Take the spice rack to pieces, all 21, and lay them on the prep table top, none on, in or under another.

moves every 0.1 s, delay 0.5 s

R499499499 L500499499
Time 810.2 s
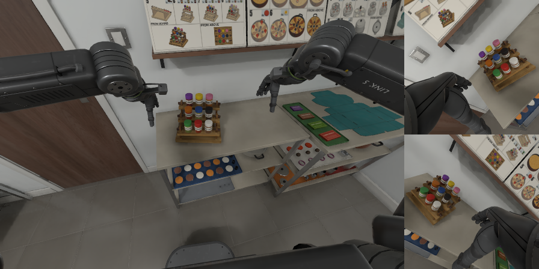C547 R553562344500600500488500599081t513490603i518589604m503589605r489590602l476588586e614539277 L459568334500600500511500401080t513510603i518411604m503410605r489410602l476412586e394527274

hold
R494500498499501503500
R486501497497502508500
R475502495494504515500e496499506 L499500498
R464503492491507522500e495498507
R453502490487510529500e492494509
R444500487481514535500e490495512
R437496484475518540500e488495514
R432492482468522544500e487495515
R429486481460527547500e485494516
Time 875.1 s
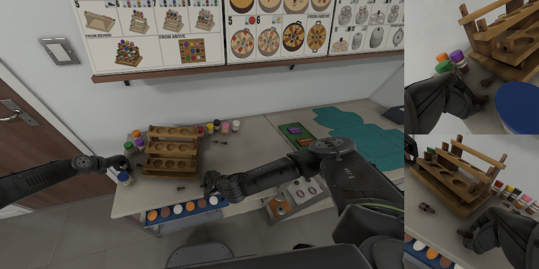C547 R504650308471595494479500598005t513527604i513550605m506538553r492535547l482535542e590577296 L406650329529595494477501403004t512473604i513450605m505462553r491465547l482465543e376567249

R485452519506487495500t500486500i500514500m500498504r500501504l501499503e490460518 L504477499505512504500i499490500m500502504r500501505l501502503
R479448526508482493500t500482500i500518500m500498506r500500504e484453521 L505481500507517505500m500501506l500501504
R477449528509481492500t500481500i500519500m500500505e482453519 L505483501507519505500m500500505
R476456527510480492500t500482500i500519500m499501505l500499504e481457516 L505484501507520505500m500500505r500500502l500500501
R476464527510480492500t500484499i500514499r500500502e479461514 L506483502507519505500m500500502l500500501
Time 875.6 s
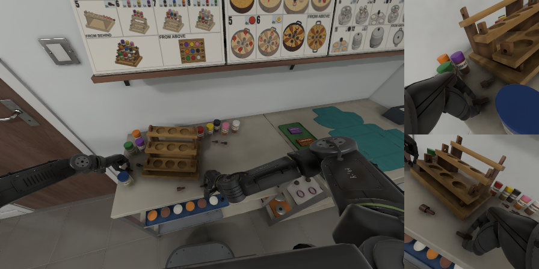C547 R504647308471595494479500598009t513524604i513553605m506538553r492534548l482534543e591576297 L406648329529596494477501403009t512476605i513447606m505462553r491465547l482465543e375566248

R476473527510480492500t500489499i500509498m500500502e475467513 L506484502508519506500m500500502r500500502l500500501
R476479528510480492500i500504499e473470511 L506484503508519506500
R477482528510480492500r499500502e473471509 L505484502508520506500r500500502l501500501
R477484528510480492500 L506484502507520505500l501500501
R477484527510480492500 L506483501507519505500
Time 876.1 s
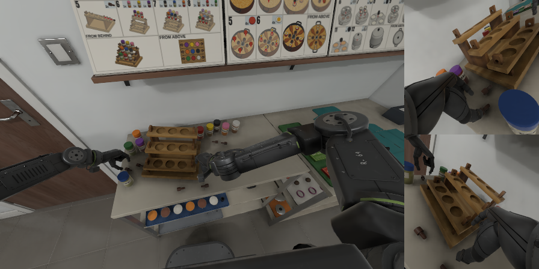C547 R496628318481598499457493590045t513500605i513580606m506536560r492534552l482533547e585559304 L407640330521598496456506410020t512483605i512437606m505463560r491466552l482466547e375564247

R477485527510480493500 L507483501507519505500l500500501
R478485528510480493500 L506484501507519506500
R480486528509480493500 L505484501507520506500
R480485528510480492500e462469499 L505483501507520506500
R480485527510480492500e460470497 L506482501508519505500
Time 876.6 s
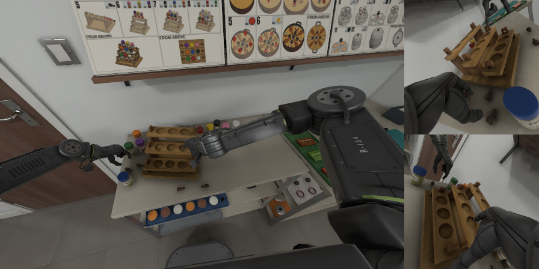C547 R486619331492599508432488572060t513490603i513589604m505536562r491534555l482532550e574546308 L409634331513599502432510427020t512484605i512437606m505464562r491466555l482467549e375564247

R479485528510480492500e460476496 L506482501508519505500
R478486528510480492500e460484496 L505483501508519505500
R477487530510480493500e465496498 L505484501507520506500
R477489530511481493500e478516504 L505484501507519506500
R479502525510482494500e490538509 L505484502507519506500
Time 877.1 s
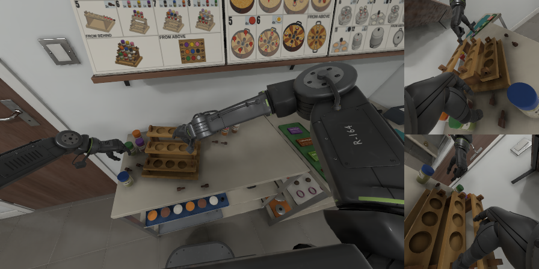C547 R477614343499598520413489547061t513490603i513589604m505536562r491534555l482532550e561535309 L410627332506599510414511450021t512484605i512437606m505464562r491466555l482467549e375563249

R484515519508485495500e495551511 L505483502507519505500
R491524511505490496500e498549508 L505483502507520505500
R496524505e499540505 L504484501507519505500
R500517500 L503488500505513504500
hold
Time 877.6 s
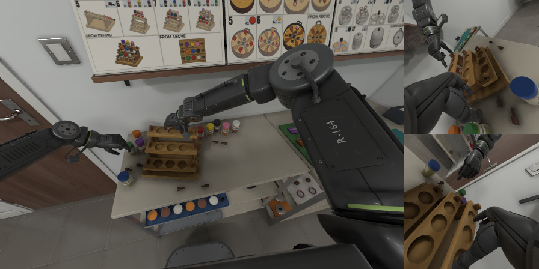C547 R468608356503594534402496519061t513489603i513589604m505536562r491534555l482532550e547529308 L412620333503598520403508477021t512484605i512437606m505464562r491466555l482467549e376562251

hold
hold
hold
R502500498t500507501i500498501 L522497504t501502500i501499500e504496509
R502500497t500513501i500492501 L539495507t501507500i501493500
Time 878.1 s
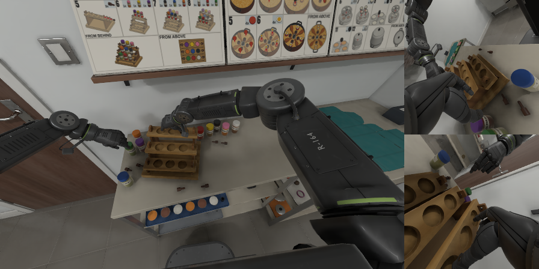C547 R463616361503591541400500506061t513489603i513589604m505536562r491534555l482532550e546546311 L414614334502596529400501503021t512484605i512437606m505464562r491466555l482467549e377560253

Rt500514501i500489501 L538495506t500513500i500488500
Rt500501500i500488500 L524497503t500517500i500484500
Rt500504501i500497501 Lt500518500i500483499
Rt501514501i501491502m500500498r500500498l500501498 Lt500515499i500486498
R501498498t501525500i501484502m500500497l501500498 Lt500509498
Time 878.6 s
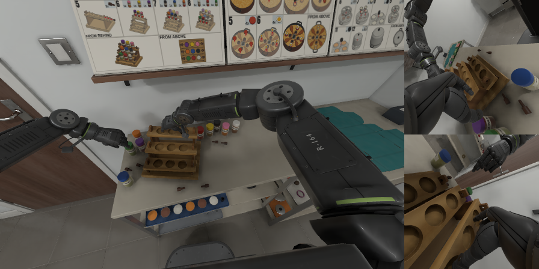C547 R463616361503591541400500506059t513491604i513589604m505536562r491534555l482532550e546547312 L415613335502595530400501505021t512484605i512437606m505464562r491466555l482467549e377560254

R502496498t502524500i502478502r500500498l501500498 L501499499
R503492499t501524499i502480501m500500497r500500498l501500498
R503487499m500500497r500500498
R502480498t500524499r500500498l500500498
R501474498500500500500m500500497r500500498l500500498
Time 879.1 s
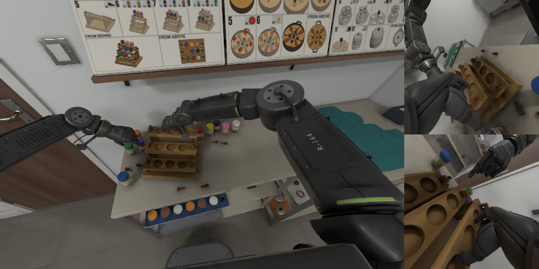C547 R463616361502591541400500506046t512500605i512581606m505536562r491534555l482533550e546546312 L424612337502596530400501505055t513506604i513414605m505464562r491466555l482467549e379559258

R501469499
R505468500500501500500i501484500m500500497r500500498l500501498
R524474502500505500500e518480497
R546480505500511500500m500501498r500501498e532475495
R565487506500516500500e544474492
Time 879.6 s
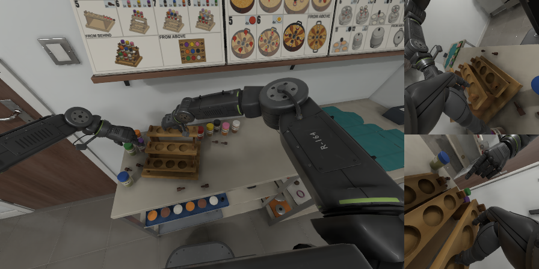C547 R463613361502591541400500506044t513500605i513577607m506536557r491534552l482533547e547544311 L424612336502596530400501505060t513510603i513411604m505464562r491466555l482467549e379559257

R572490506500518500500e548479490
R573495507500518500500r500501499l500501499e548485488
R571499507499518500500e545492488
R570507507499519500500e544501488
R570515506499519500500e546513488
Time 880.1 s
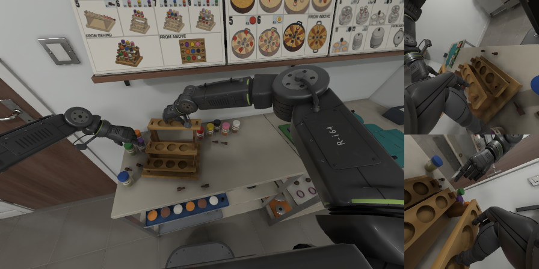C547 R470602362504591541401500510044t513500605i514576607m506537553r492534549l482534544e554537310 L425612336502596530400501505060t513510603i513411604m505464562r491466555l482467549e379559257

R569521507500518500500e543522489
R567525509500518499500
R566525510500518499500
R567524508500518499500
R567522506500517500500
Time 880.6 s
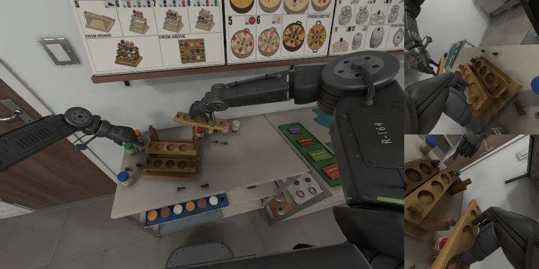C547 R498600365514591538406499535045t513500605i514576607m506537553r492535548l482535543e573531305 L424612337502596530400501505060t513510603i513411604m505464562r491466555l482467549e378559258

R568521505500517500500
R568522505500517500500
R568522507500518499500
R568524507500517499500t502524499i500485500r500501499
R567525507500517499500 L503500500
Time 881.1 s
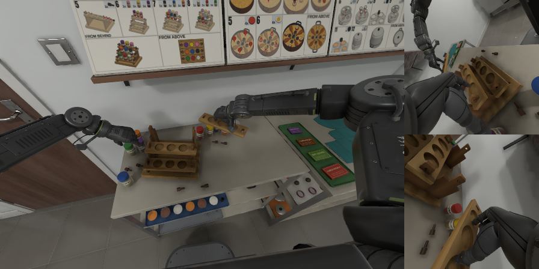C547 R526610369523591533419500558045t513500605i514576607m506537553r492535548l482535543e590539300 L424612336502596530400501505060t513510603i513411604m505464562r491466555l482467549e378559257

R567526507500517500500 L520500503
R567526507500517500500 L541501508
R566526507501517500500 L557501511
R564527506501517499500 L565502513e523503535
R563528505500517499500 L566506512e526503536
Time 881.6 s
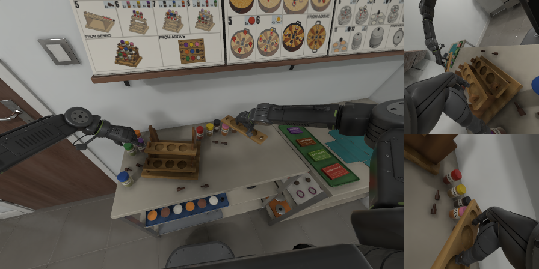C547 R555620372531591526436500576044t513500605i514576607m506537553r492536547l482535543e602547293 L424612337502596530400501505060t513510603i513411604m505464562r491466555l482467549e378559258

R561529505500517499500 L563513512e529505536
R559533506500516500500 L553523510e528510531
R553536506501515500500 L542532508
R537534504501510499500 L526533504
R519528502501506499500 L513529502
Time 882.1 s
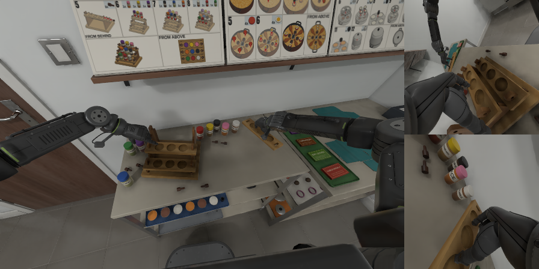C547 R583631375536592518456500590044t514500605i513577607m506537553r492536547l482535543e607554288 L440613340502596529400500505060t513510603i513411604m505464562r491466555l482467549e383560266

R506517500t499524499 L504519499
hold
hold
hold
hold
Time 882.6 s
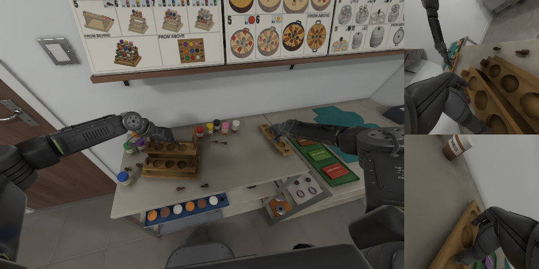C547 R606645377539592509477500597044t514500605i513577607m506537553r492536547l482535543e604562289 L461622345502596529400500505060t513510603i513411604m505463562r491466555l482467549e393564277

hold
Rt497524499
hold
hold
hold
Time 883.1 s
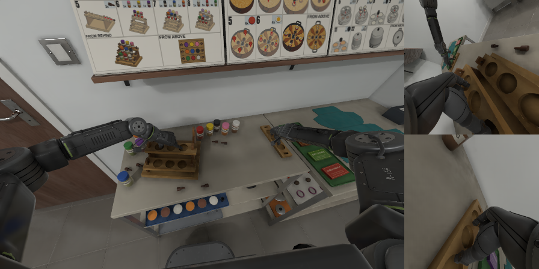C547 R608649378539591510478498598044t514500605i511577607m506537553r492536547l482535543e603565291 L462627345502595530400501505060t513510603i513411604m505463562r491466555l482467549e395567279

hold
hold
hold
hold
Rt497524499i503484501
hold
hold
hold
Rt496524499
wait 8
Rt495525499i503484501
Rt497515500i502491501 Lt500490501i500504501l501501501
R498502498t500502500i501499500 L500500500t500485501i500510501
Rt501499500i500501500 L500501500t500491501i500511501
R498501497t500499500i500502500 Lt500493500i500506500
R498496498t500499501i500502500 Lt500494501i500503501
R498485499t500498501 Lt501484501i501511502m500500499r500500498l500500498
R491476497499497501500t501492499i501504499m500499503r500499502l500500501e506481498 Lt501476499i501521501m500500497
